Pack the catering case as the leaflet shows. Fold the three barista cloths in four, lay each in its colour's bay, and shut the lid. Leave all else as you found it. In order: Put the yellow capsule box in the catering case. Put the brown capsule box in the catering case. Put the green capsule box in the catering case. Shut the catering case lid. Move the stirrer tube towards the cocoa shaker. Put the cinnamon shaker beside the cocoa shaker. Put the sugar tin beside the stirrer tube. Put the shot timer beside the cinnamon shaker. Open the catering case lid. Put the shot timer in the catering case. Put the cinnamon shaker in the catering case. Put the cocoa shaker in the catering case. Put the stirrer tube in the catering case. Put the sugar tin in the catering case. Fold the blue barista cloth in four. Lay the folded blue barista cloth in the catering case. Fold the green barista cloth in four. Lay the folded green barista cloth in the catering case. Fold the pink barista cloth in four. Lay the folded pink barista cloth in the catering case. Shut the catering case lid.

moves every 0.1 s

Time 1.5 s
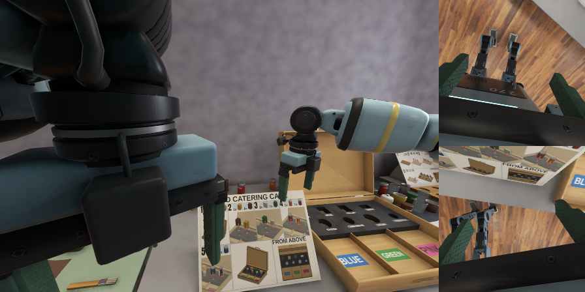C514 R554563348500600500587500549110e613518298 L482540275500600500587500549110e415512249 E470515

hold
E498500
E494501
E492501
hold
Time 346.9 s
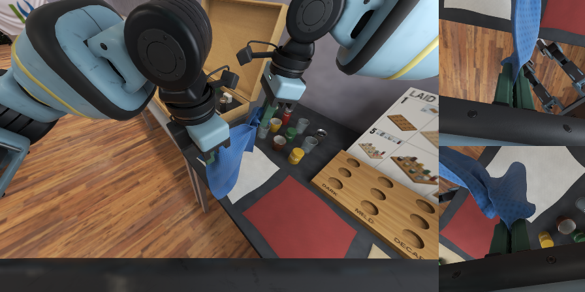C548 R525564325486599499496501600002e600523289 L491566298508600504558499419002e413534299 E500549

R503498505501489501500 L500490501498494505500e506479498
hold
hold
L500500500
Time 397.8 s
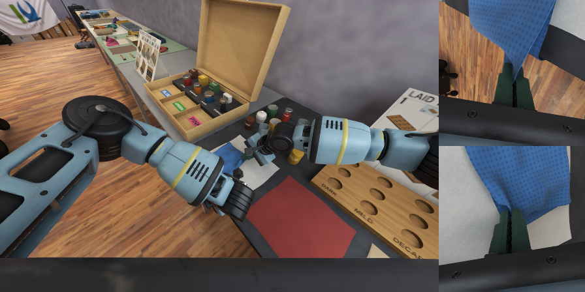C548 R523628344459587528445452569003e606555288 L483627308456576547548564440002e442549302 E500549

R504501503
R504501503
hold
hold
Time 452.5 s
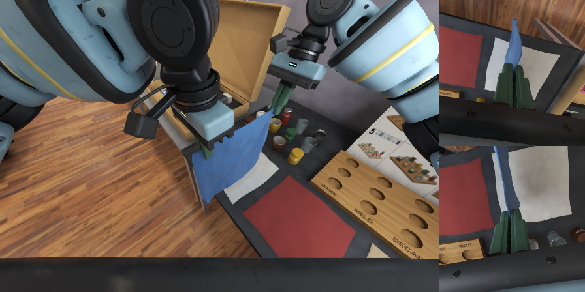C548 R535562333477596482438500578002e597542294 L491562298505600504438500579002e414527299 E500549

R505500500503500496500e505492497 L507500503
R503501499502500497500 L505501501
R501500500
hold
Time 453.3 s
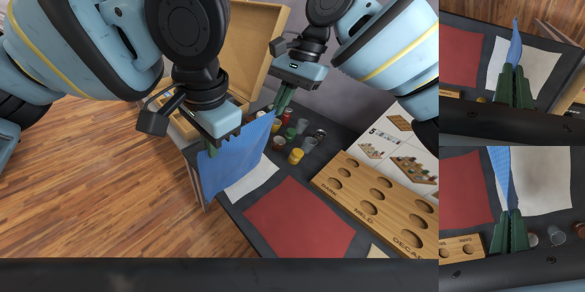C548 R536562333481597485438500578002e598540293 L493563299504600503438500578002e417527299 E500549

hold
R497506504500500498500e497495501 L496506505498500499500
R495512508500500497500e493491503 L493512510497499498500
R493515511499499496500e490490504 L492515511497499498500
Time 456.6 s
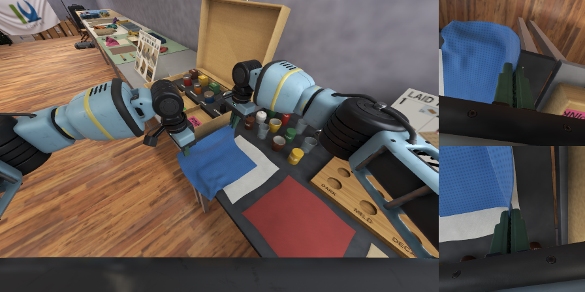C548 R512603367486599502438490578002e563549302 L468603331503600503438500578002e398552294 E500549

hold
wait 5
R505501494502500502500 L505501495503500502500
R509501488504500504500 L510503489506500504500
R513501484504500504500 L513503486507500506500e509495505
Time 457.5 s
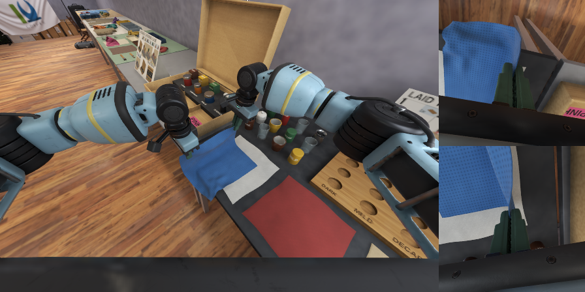C548 R514603363483598506438485577002e571550301 L471604328500600508438493578002e399552295 E500549

R512501484504500504500 L513502486507500506500
R511502485504499504500 L511502487507500505500
R510503485504499504500 L510503487507500505500
R511505486504500504500 L510505488508500506500
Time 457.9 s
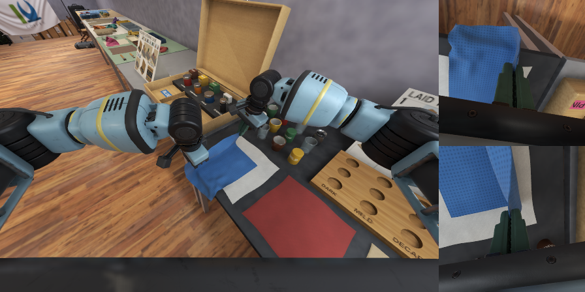C548 R519604356477597512439476576002e587552298 L476605322491598519439479576002e404550297 E500549

R511506487504500504500 L510506489508500506500
R511508488505500504500 L509508489507500506500
R509510488506500505500 L508509489507500506500
R509511488506500505500 L508511489508500506500
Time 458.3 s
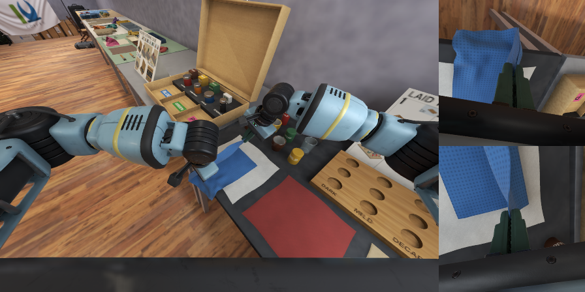C548 R523608352472594519441467574002e598556292 L479608318484594529441467574002e412551299 E500549

R509511488506500505500 L509511490508500506500
R509510488506500505500 L509511490507500506500
R509511488506500505500 L509511489507500506500e525497505
R509512489506500505500 L508512489507500506500e527490505
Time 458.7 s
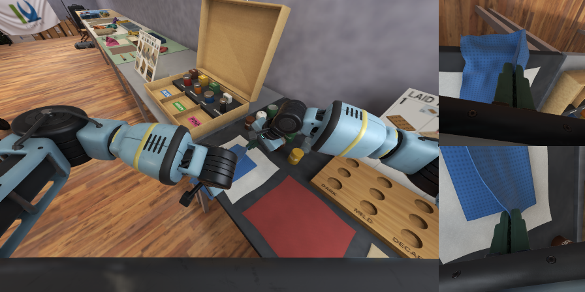C548 R527613346464589528444455570002e608560285 L484614312474588541445452568002e421552302 E500549

R508513490506500505500 L507512491507500505500e527489504
R506514492505500505500 L506514492506500505500e525492503
R505515493504500504500 L505516492504500504500e523499502
R505516493505500504500e511507488 L505517493504500504500e523500501
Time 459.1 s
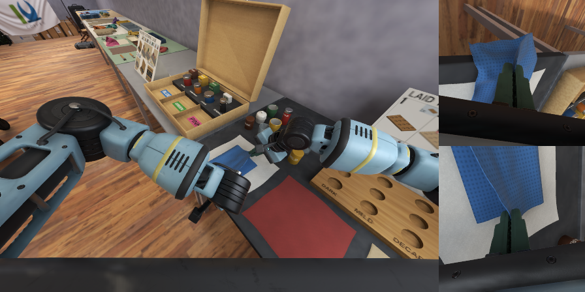C548 R530618342459585534447447567002e615564279 L486619309469583547448444564002e433549303 E500549

R505517492505500504500e510507487 L505517494505500504500e525499500
R506516493505500504500 L505515494505500504500e523502499
R506518492504500503500 L504516493504500503500e519509498
R503510495503500502500 L503510496
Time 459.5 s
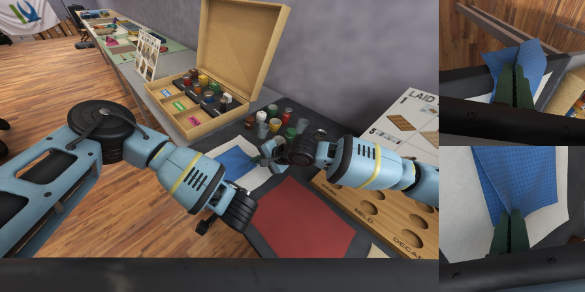C548 R532626339454579541450440562002e619568273 L488627306465577553452436560002e443551302 E500549

R501502499
L500501500500500500500
L500500500
hold
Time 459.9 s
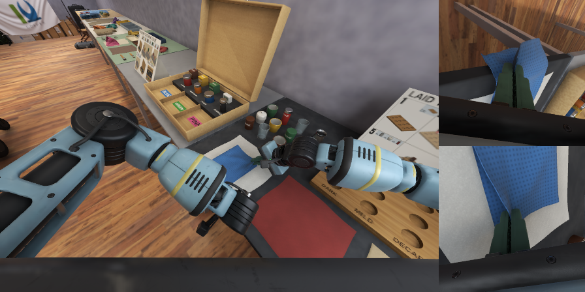C548 R532626339454579541451439562002e620569272 L488628306465577553452436560002e444551302 E500549

hold
R500500500500500500514 L500500500500500500514
R500500500500500500510 L500500500500500500510
hold
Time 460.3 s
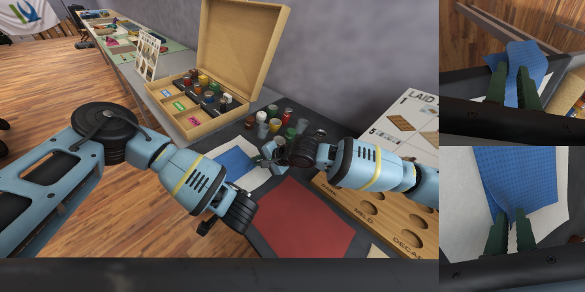C548 R532626339454579541451439562012e620568272 L488628306465577553452436560012e443551302 E500549

hold
hold
hold
hold
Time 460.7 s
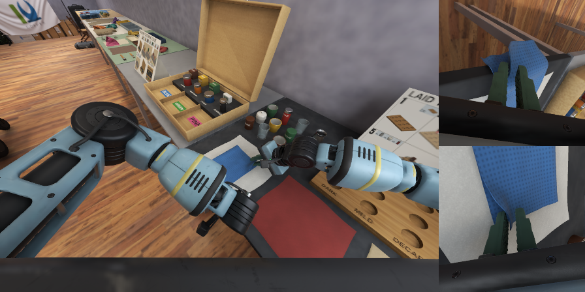C548 R532626339454579541451439562012e620568272 L488628306464577553452436560012e444551302 E500549

R500499500 L500499499
R503495498 L502495496
R506490495500500500504 L505490493500500500504e508490500
R507488493 L506488492e510487500
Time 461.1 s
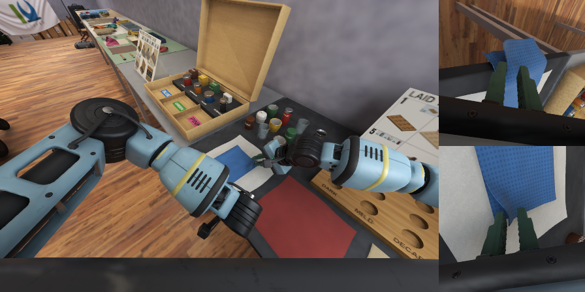C548 R534623337454579541451439562016e621567271 L490624304465577553452436560016e445549302 E500549

R508488494500500500497 L506488492500500501497e511485499
R507488494 L505488492e512481498
R507489495 L504489493500500500500e509484498
R504494496 L503494495
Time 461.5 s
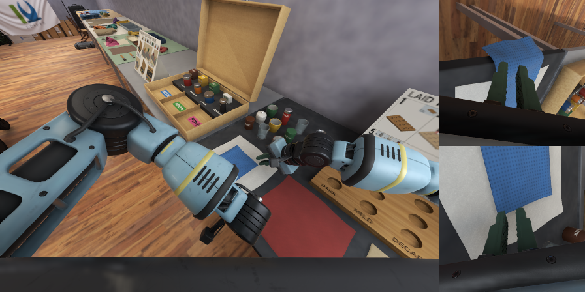C548 R537619335454579541451439562013e624564268 L492621301464577554452436560013e450543302 E500549

hold
hold
hold
hold
hold
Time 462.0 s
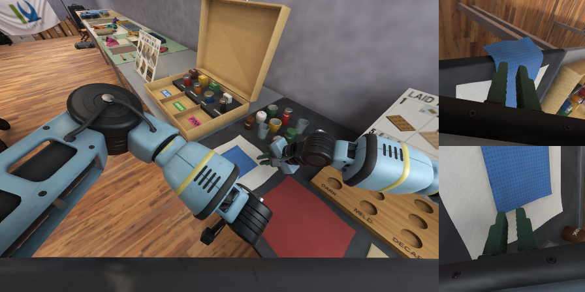C548 R537619335454579541451439562013e625564268 L492620301464577553452436560013e450543301 E500549

hold
hold
R500496501 L500496501
R500487501501500500500e499500496 L500489502e498491498
R500478501e497496493 L500480502501500500500e497482496
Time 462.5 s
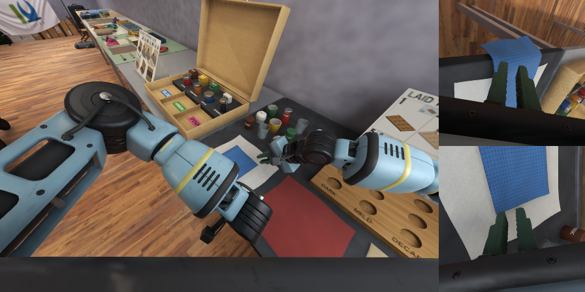C548 R537617335454579541451439562013e625565268 L492619302464577553452436560013e449542302 E500549

R499472501501500500500e496488493 L501473501e497476494
R500473501501500500500e496485493 L500473500501500500500e497474493
R500475501501500500500e496483493 L500475500e498474492
R500478500e495482493 L500478501e498475491
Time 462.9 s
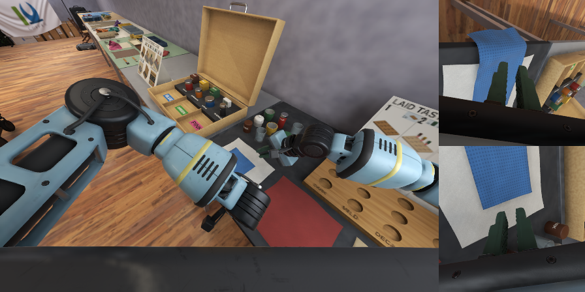C548 R537616341454578543451438561013e623568270 L492618307464576555452435559013e448540304 E500549

R500480500e495482493 L500480500500500500500e498476489
R500480500e494482492 L500480500e498475488
R500481500e493483491 L500481499e498476486
R500486498e492485490 L500485499e497479485
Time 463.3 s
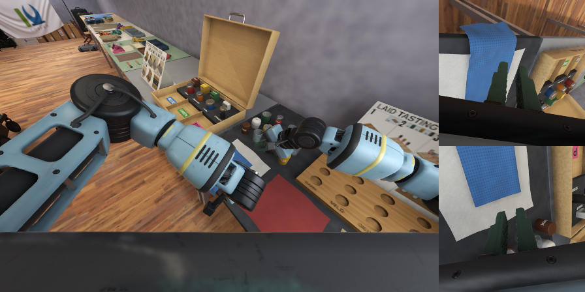C548 R537617352454578543450437560013e620573277 L492619317464575555452434558013e447542309 E500549

R500494498498500500500e490490489 L499492498499500500500e497485484
R500503498e491500492 L500501498498500500500e497496489
R500507498498500500500e496504496 L500504498498500499500
Re499505500
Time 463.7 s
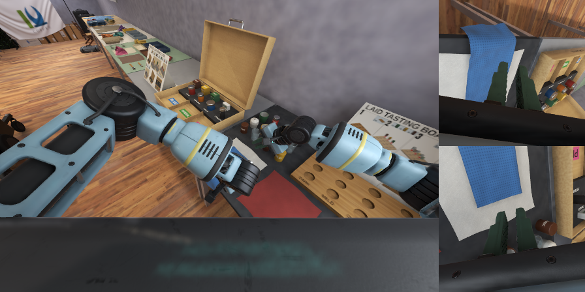C548 R537624359454579540450439562013e617578282 L492625325464577553452436560013e447545312 E500549

hold
hold
R503497497499504499504 L499500500499494496503
R506495495497507499500 L497500501498488491505
